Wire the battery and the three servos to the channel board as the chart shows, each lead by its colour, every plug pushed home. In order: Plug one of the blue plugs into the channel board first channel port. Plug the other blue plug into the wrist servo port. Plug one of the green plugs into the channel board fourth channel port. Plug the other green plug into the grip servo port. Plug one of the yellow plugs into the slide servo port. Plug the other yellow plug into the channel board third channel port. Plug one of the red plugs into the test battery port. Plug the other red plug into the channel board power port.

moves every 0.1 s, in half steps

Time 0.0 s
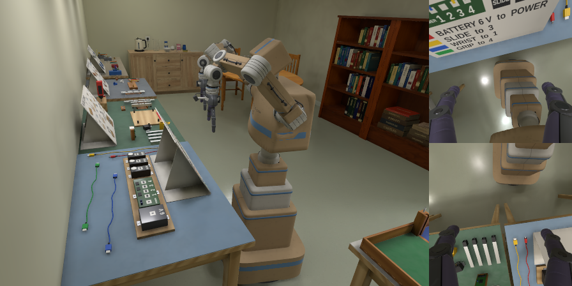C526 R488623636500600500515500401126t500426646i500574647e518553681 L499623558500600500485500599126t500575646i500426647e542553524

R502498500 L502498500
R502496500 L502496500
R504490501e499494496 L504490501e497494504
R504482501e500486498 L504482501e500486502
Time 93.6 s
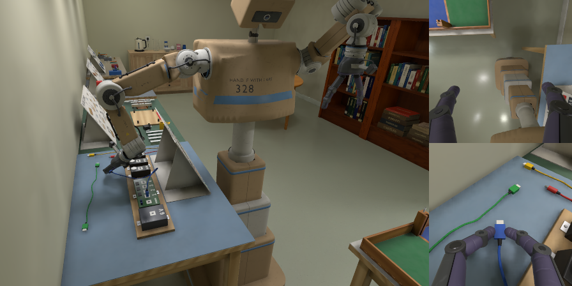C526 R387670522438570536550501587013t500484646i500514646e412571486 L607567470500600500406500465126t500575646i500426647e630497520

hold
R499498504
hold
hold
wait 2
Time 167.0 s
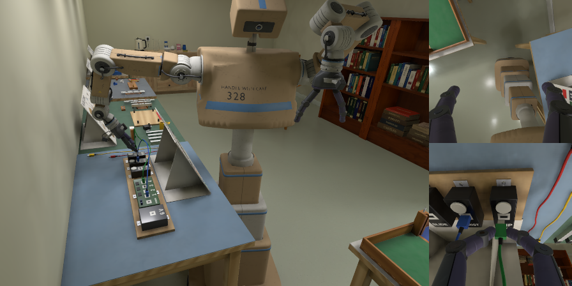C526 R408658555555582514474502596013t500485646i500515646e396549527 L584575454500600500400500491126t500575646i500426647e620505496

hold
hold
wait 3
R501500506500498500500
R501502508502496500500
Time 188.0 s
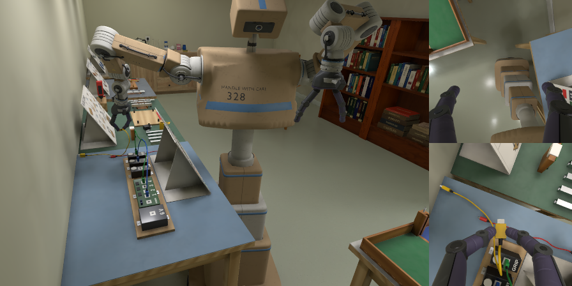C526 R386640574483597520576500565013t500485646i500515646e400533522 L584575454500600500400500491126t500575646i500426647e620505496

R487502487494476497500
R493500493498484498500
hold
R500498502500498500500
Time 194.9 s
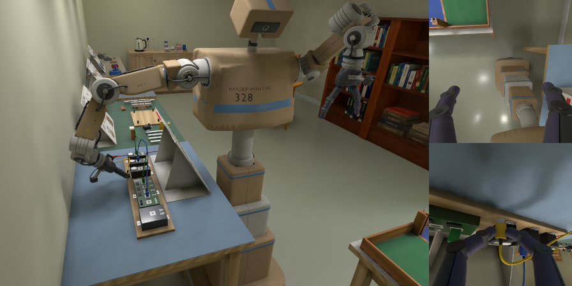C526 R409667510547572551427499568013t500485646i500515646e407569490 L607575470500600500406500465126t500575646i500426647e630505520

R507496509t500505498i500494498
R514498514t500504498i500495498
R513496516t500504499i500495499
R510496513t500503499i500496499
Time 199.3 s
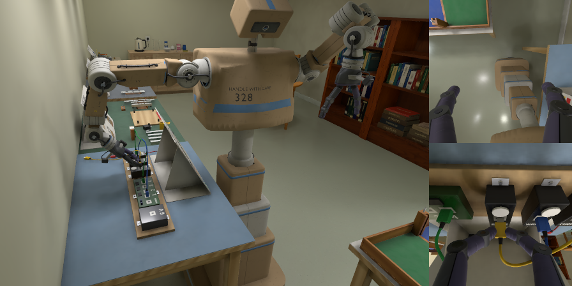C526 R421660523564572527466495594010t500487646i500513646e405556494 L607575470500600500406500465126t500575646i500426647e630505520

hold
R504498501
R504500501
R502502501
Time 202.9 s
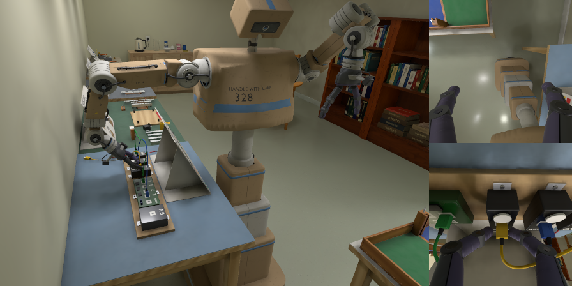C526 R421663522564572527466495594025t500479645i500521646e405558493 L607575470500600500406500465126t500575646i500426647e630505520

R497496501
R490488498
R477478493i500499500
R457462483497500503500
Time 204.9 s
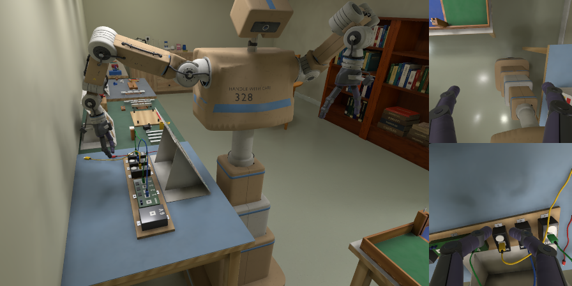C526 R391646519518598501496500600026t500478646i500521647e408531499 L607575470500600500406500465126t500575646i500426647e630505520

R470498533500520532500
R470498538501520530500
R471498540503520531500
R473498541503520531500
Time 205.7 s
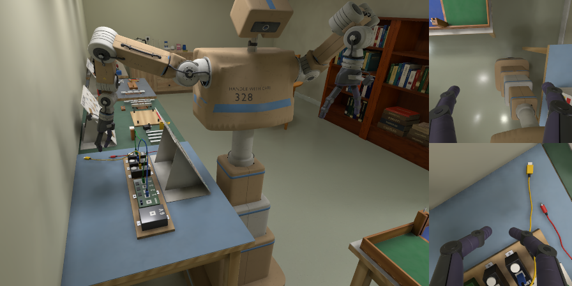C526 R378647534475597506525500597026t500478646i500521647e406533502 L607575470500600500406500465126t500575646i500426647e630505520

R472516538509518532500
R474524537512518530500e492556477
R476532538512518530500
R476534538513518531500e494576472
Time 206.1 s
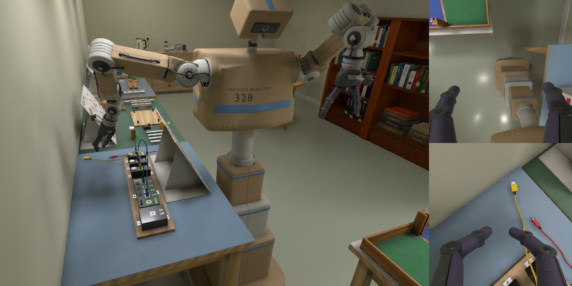C526 R372651542457588517537500593026t500478646i500521647e405543498 L607575470500600500406500465126t500575646i500426647e629506520

R476534538512518530500
R481528536511514526500
R487522527508510518500
R493512517506506511500
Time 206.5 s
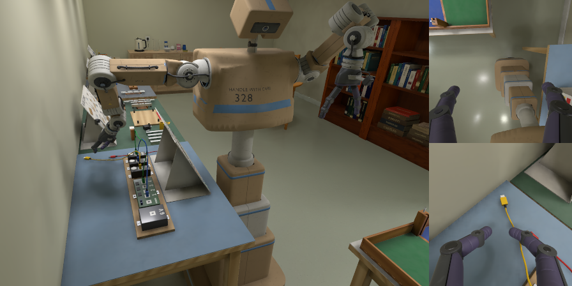C526 R367657549445578528546501589026t500478646i500521647e404555495 L607575470500600500406500465126t500575646i500426647e630505520

hold
hold
hold
R481512516501490503500
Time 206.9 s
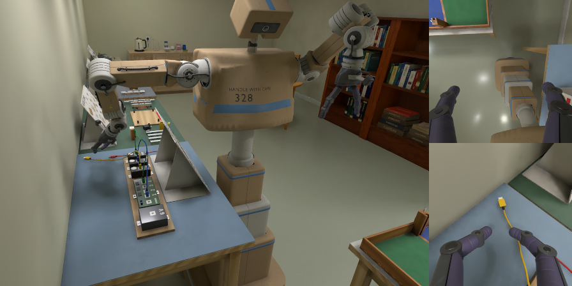C526 R367658549443577530547500588026t500478646i500521647e404557495 L607575470500600500406500465126t500575646i500426647e630505520

R460526529502482505500
R451536536503478508500e505586515
R451536536503476510500
R450536540503476510500
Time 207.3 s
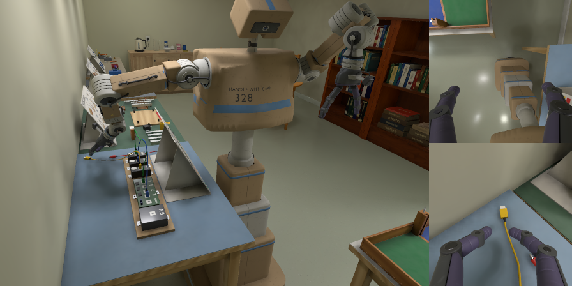C526 R357665555436573523534500594026t500478646i500521647e405573498 L607575470500600500406500465126t500575646i500426647e630505520

R453536533501478507500e509568549
R460530529501482507500
R471520525500486506500
R487512512
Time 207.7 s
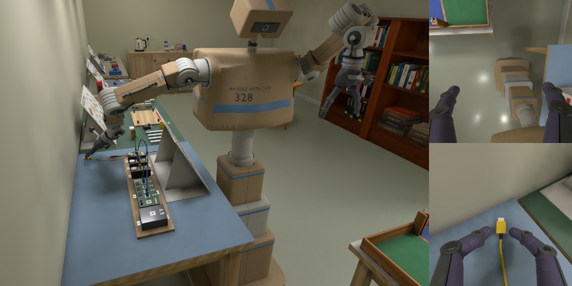C526 R349672561431570515521501598026t500478646i500521647e407584507 L607575470500600500406500465126t500575646i500426647e630505520

hold
R499498502
hold
hold
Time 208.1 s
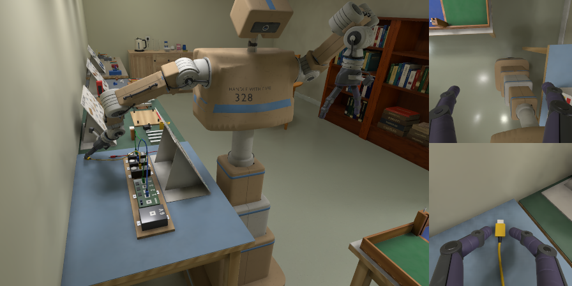C526 R348672561430570514520501598026t500478646i500521647e407586508 L607575470500600500406500465126t500575646i500426647e630505520

R499504502
R499510502
R499512502
R501512503
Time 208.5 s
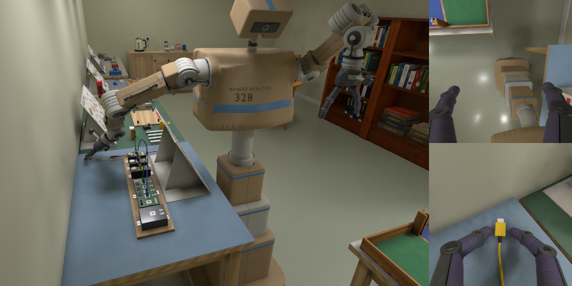C526 R348674561430570514520501598026t500478646i500521647e408587508 L607575470500600500406500465126t500575646i500426647e630505520

R501510503
R503506503
hold
R502502501500498500500
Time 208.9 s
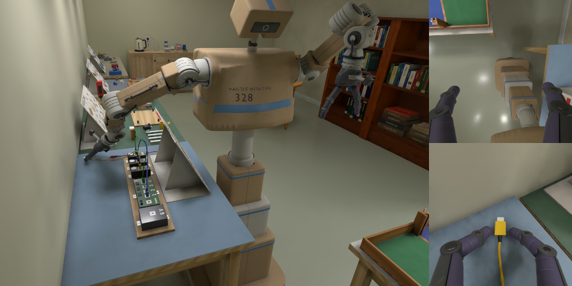C526 R348676561430570514520501598026t500478646i500521647e408588509 L607575470500600500406500465126t500575646i500426647e630505520

hold
hold
Rt500505500i500495500
hold
Rt500505500i500495500
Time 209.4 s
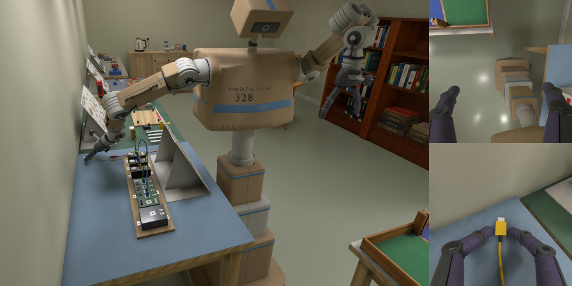C526 R348676561429569513519501598021t500481646i500519647e408588509 L607575470500600500406500465126t500575646i500426647e629505520

Rt500506500i500495500
R503500503t500506500i500495500
Rt500506500i500494500
Rt500505498i500494498
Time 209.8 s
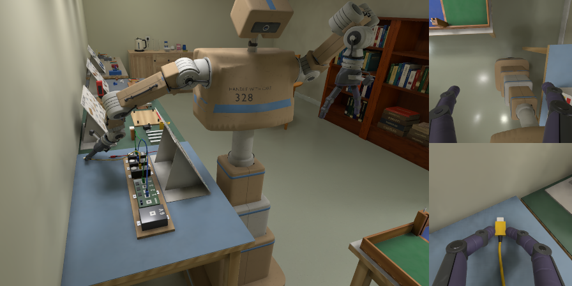C526 R348675561429570513519501598014t500484647i500515647e408588509 L607575470500600500406500465126t500575646i500426647e630505520

Rt500512494i500483492
Rt500519490i500474486
Rt500520490i500472485
Rt500520491
Rt500519492i500474487
R501492503t500517492i500476488
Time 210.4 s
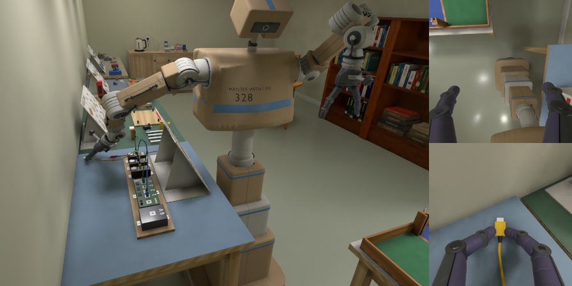C526 R348676561429570513519501598012t500485646i500513646e408588509 L607575470500600500406500465126t500575646i500426647e630505520

R504484501t500516493i500477489
R508470501t500513495i500481492
R515466500t500508497i500488495
R513472501t500507498i500491497
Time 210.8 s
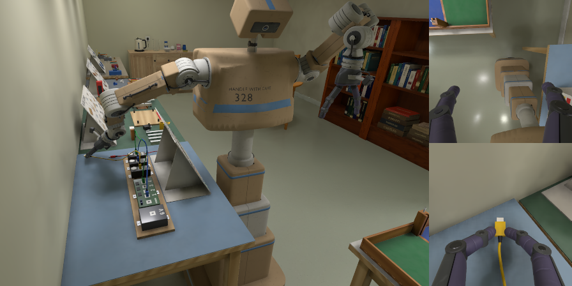C526 R349671561430570514520501598012t500485646i500514647e407585507 L607575470500600500406500465126t500575646i500426647e630505520

hold
hold
hold
Ri500490496
R505494498501500498500
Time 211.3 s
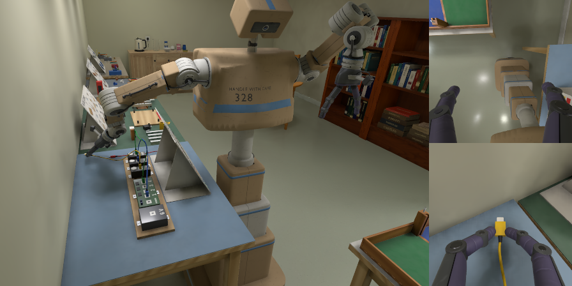C526 R350670561430570513520501598013t500484646i500514647e407584506 L607575470500600500406500465126t500575646i500426647e630505520

R523476481500498489500
R542456461497496480500
R553448448495492474500i500489496
R557452443494488472500t500509497i500487495
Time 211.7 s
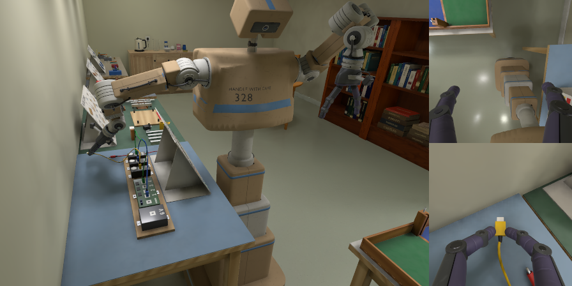C526 R357664554437577511517499599013t500485646i500514647e405574501 L607575470500600500406500465126t500575646i500426647e630505520

R556458445494480472500t500510496i500485494
R551466447495474474500t500511495i500484493
R545472451498470478500t500512495i500482492
R540478453498470478500t500513494i500480491
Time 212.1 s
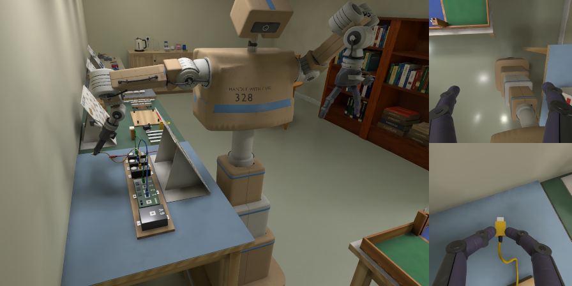C526 R368657542451587501501499600012t500485646i500514647e404564498 L607575470500600500406500465126t500575646i500426647e630505520

R536480458499468480500
R532482463500466483500
R531482465502466484500
R533486466503468482500
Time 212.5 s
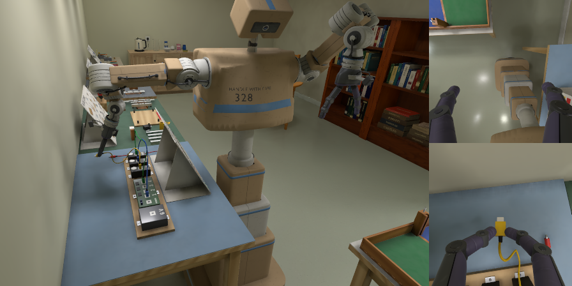C526 R375654534462592493479499598012t500485646i500514647e404559496 L607575470500600500406500465126t500575646i500426647e630505520

R534488464503468482500t500511496i500482492e505474483
R532494463506470481500t500513495i500480491
R533496459508470480500t500511496i500482492
R534496458508472480500t500513495i500480491
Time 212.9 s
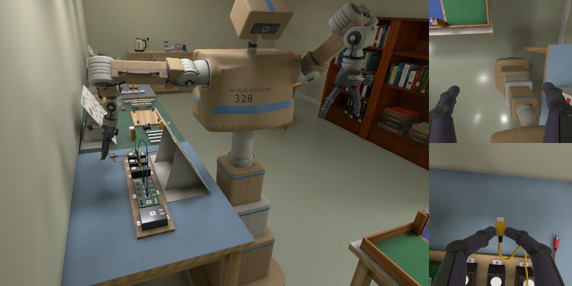C526 R382653525476597490459499591012t500485646i500514647e405552492 L607575470500600500406500465126t500575646i500426647e629506520

R536498458509472478500t500512495i500482492
R533500461511472478500t500511496i500484493
R533502461514472480500t500512495i500482492
R532502463514474480500t500513495i500480491
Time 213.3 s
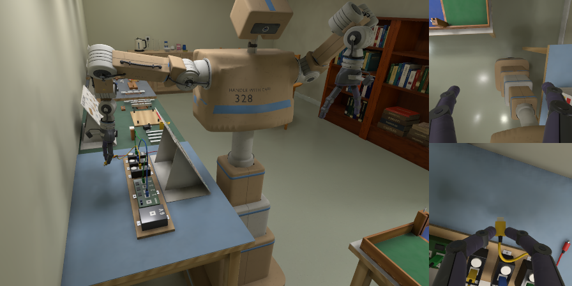C526 R389654517492600494441500581012t500485646i500514647e408543488 L607575470500600500406500465126t500575646i500426647e629506520

R534502464517478479500
R532504468520480478500
R530504473522486477500
R526504478525492475500
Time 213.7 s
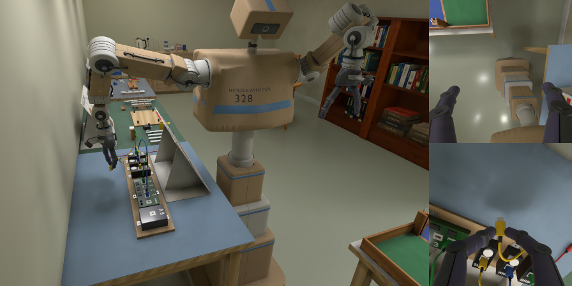C526 R396655510508599507430500572012t500485646i500514646e411538484 L607575470500600500406500465126t500575646i500426647e629506520

R524506482526498474500
R522510487525500475500
R522512494527500476500t500509496i500486494
R519512495527500476500t500508497i500488495
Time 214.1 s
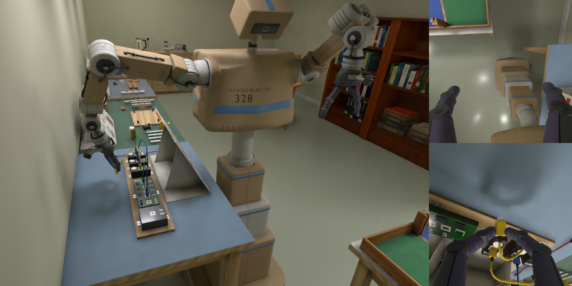C526 R401657507525594525429500571012t500485646i500514647e412541482 L607575470500600500406500465126t500575646i500426647e629506520

R520514499526500474500t500506498i500490496
R518518503526500474500
R520524510527500476500
R523528513524500477500
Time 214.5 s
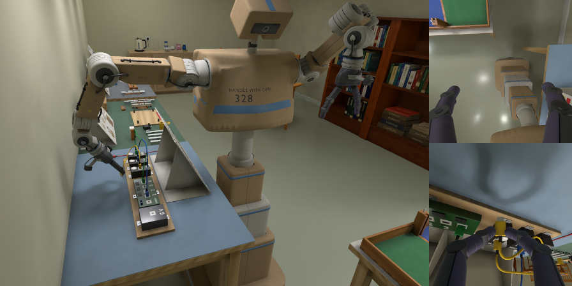C526 R405661508541581541429500571013t500484646i500514647e409551483 L607575470500600500406500465126t500575646i500426647e629506520

R521520513517500483500t500508497i500489496
R514510508511500489500t500507497i500491496
hold
hold
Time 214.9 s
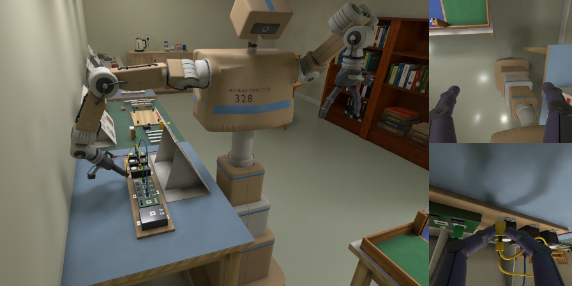C526 R408665509548573548430500571013t500485646i500514646e407561486 L607575470500600500406500465126t500575646i500426647e629506520

Rt500506498
hold
hold
hold
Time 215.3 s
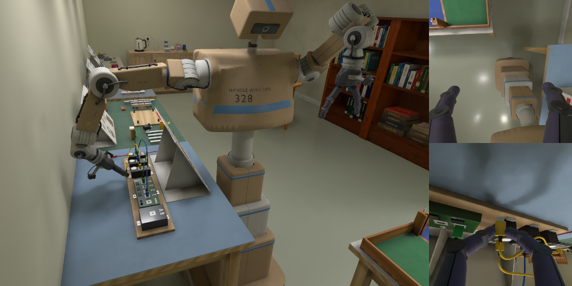C526 R408665509548573548429500571013t500484646i500514646e407560486 L607575470500600500406500465126t500575646i500426647e629506520

R502494505
R504494506
hold
hold
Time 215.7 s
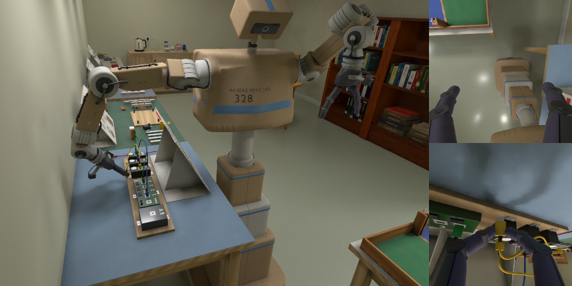C526 R408665509548573548429500571013t500484646i500514646e408560486 L607575470500600500406500465126t500575646i500426647e629506520

hold
R492508503499498502500e491532529
R504510510503500499500e486560546
R521504517504502495500t500507497i500490497
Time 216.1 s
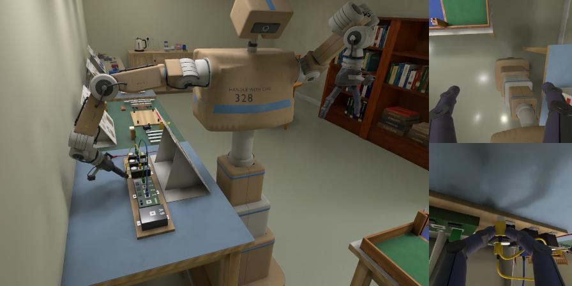C526 R408667510548573548430500571013t500484646i500514646e406566491 L607575470500600500406500465126t500575646i500426647e630505520

R524498520504500495500t500509497i500488496e497522518
R514498514t500507497i500490497
R508496507i500491497
hold
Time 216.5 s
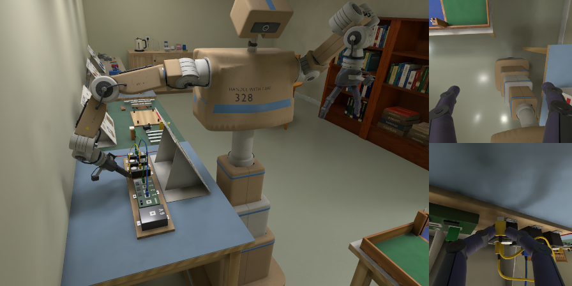C526 R410667511549572549429500571013t500485646i500514646e406569493 L607575470500600500406500465126t500575646i500426647e630505520

Rt500506498
hold
R506496507t500505498i500493497
R507496509i500494498
R509494510t500504498
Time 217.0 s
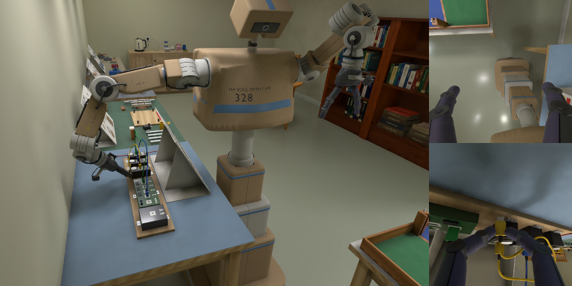C526 R411667512549572550429500571013t500485646i500514646e406568493 L607575470500600500406500465126t500575646i500426647e630505520

R508494507t500504499
R510494508i500494498
R509494510
hold
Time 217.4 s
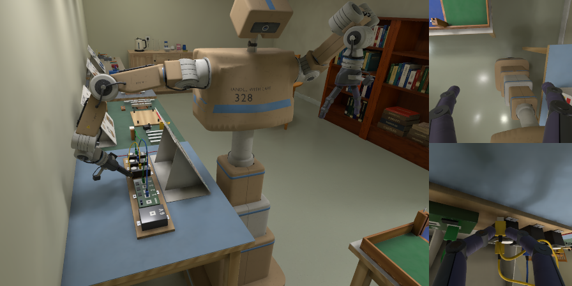C526 R412667513549572550429500571014t500484646i500515646e405567494 L607575469500600500406500465126t500575646i500426647e630505520

Rt500505498i500493498
Rt500505498i500492498
Rt500506498i500492497
Rt500508497i500488495
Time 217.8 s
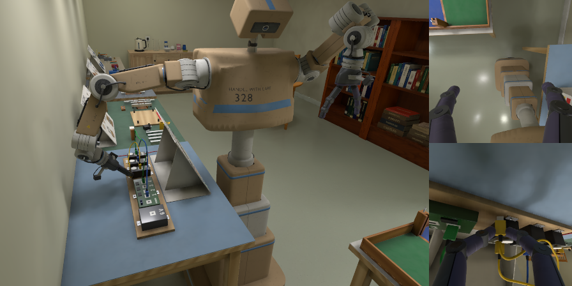C526 R412667513549572549429500571013t500485646i500514647e405567494 L607575470500600500406500465126t500575646i500426647e630505520

Rt500513495i500481492
Rt500517492i500475488
Rt500517492e499506504
R501494503i500475488
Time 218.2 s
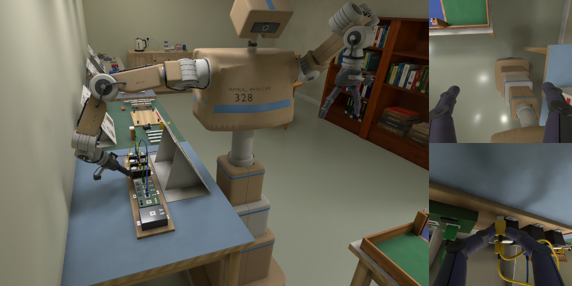C526 R412667513549572549429500571011t500486646i500513646e405567495 L607575470500600500406500465126t500575646i500426647e630505520

R497496497500498500500
R489494489500496500500t500514494i500479490
R485490483500494500500t500509497i500486495
R487486484500492500500t500507498i500488496
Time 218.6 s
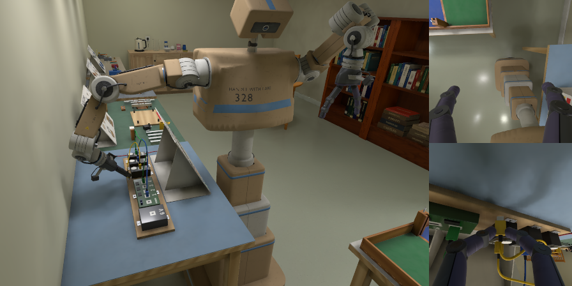C526 R409667511548572550428500569011t500486646i500514646e406569493 L607575470500600500406500465126t500575646i500426647e630505520

R495488491t500508497i500487495
Rt500508497i500488495
hold
hold
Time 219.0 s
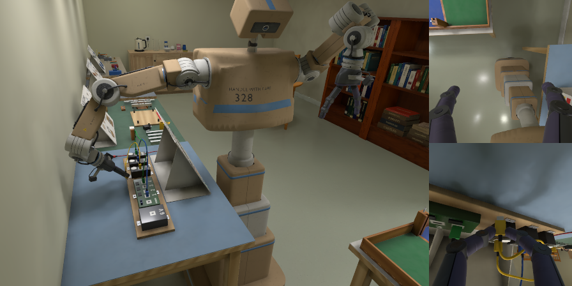C526 R408666509547572552426500567012t500485646i500514646e407571492 L607575470500600500406500465126t500575646i500426647e630505520

hold
hold
Re500492494
hold
Re501488492
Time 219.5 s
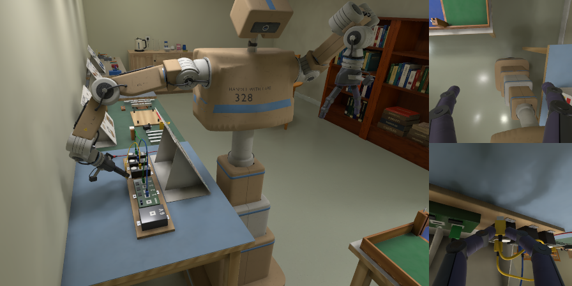C526 R408666509547572552426500567012t500485646i500514646e407570491 L607575470500600500406500465126t500575646i500426647e630505520

hold
Re501490492
hold
hold
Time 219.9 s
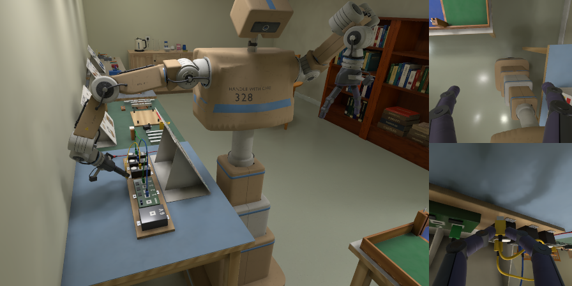C526 R409666509547572552426500567012t500485646i500514646e407568490 L607575470500600500406500465126t500575646i500426647e630505520

hold
hold
R511480489499510504500
R520462471500522506500
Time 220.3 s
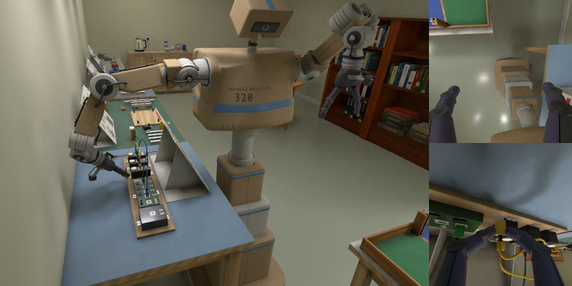C526 R409664507548572550429499571012t500485646i500514646e407565489 L607575470500600500406500465126t500575646i500426647e630505520

R527460464500528504500t500509496i500487495
R529472460502530501500t500511495i500484493
R532484457502532501500t500513495i500482492
R538492453503532499500t500511496i500484494
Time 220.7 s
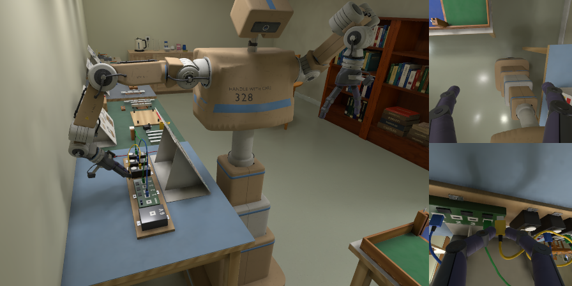C526 R416659498556573540446496584011t500486646i500514646e407557488 L607575470500600500406500465126t500575646i500426647e630505520

R545494458503530499500t500509497i500487495
R549494468503528499500t500508497i500488495
R556498484500524500500i500487495e494484515
R559504498500520500500t500511495i500484493
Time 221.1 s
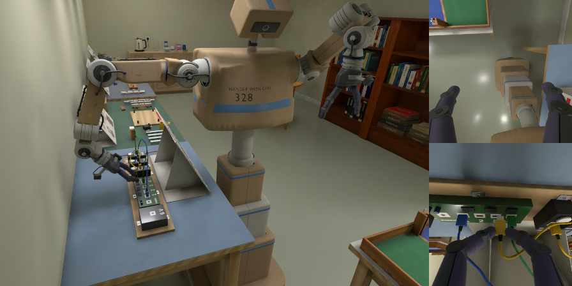C526 R426659491563572530461495592012t500485646i500514647e406554490 L607575470500600500406500465126t500575646i500426647e630505520

R551508507t500509497i500487495
R533510513500506500500t500511495i500484493
R517506511t500508497i500487495
Ri500488495
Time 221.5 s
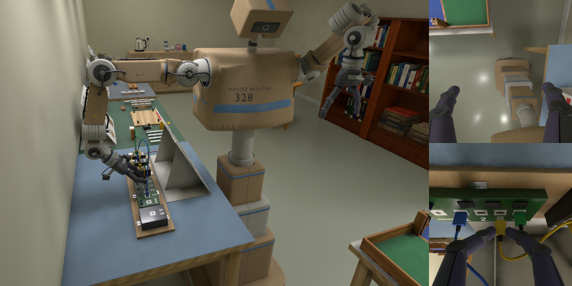C526 R432661493564571528465495594012t500485646i500514647e406554491 L607575470500600500406500465126t500575646i500426647e630505520

hold
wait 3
R499498502
hold
hold
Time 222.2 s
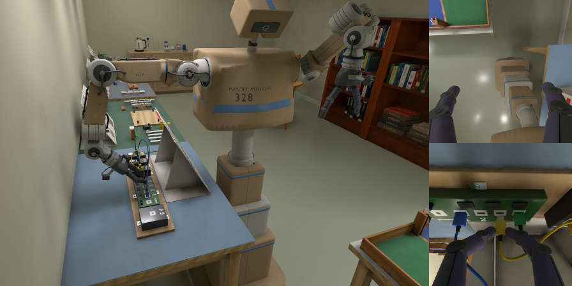C526 R432661493564572528465495594012t500485646i500514647e406554491 L607575470500600500406500465126t500575646i500426647e630505520

R501498503
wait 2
R502500501
R502502501
R500502500
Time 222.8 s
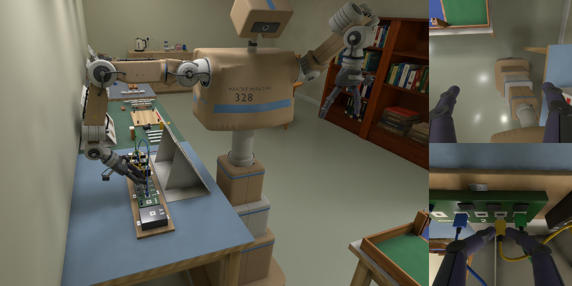C526 R432662492564572528465495594012t500485646i500514647e406554491 L607575470500600500406500465126t500575646i500426647e630505520

R499502502
hold
hold
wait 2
R502498505
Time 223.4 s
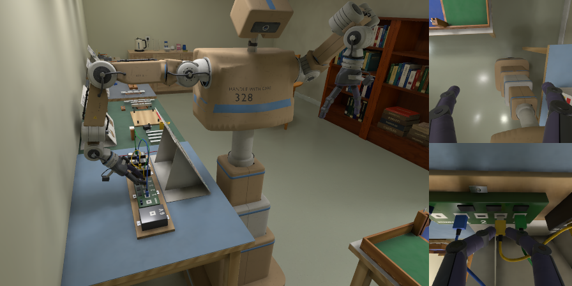C526 R432663492564572528465495594012t500485646i500514647e406555491 L607575470500600500406500465126t500575646i500426647e630505520

R500500504
R501502503
R501502503
R501502503
